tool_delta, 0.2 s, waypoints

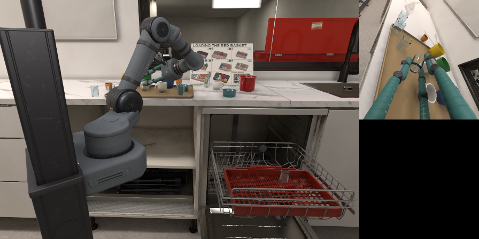R -170 176 1132, -80 36 49, -31 -93 18, 42. Base. Camera 958, 0 33 94, 100 0 0

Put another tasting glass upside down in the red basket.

R506500490502499498461 B500500500
